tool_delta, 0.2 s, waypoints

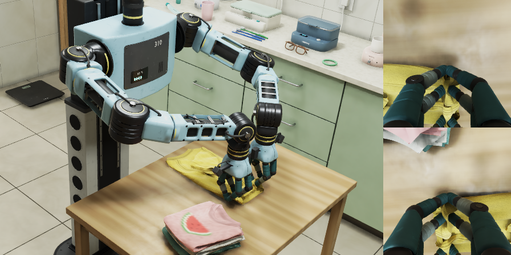R 181 936 1285, 1 100 0, -70 1 71, 0, tips 18 -4 131, 19 5 132, -19 8 129, -19 -8 129. L 265 934 1368, 0 100 0, 70 0 -71, 0, tips 19 3 131, 19 -5 132, -19 -8 130, -19 9 130. Base. Camera 1766, 3 49 87, 100 -7 0

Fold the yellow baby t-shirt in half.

R499509485499501500500t500528479i500457461m500463471r500537471 L500491485500501500500t500472480i500543461m500539469r500461470 B500500500
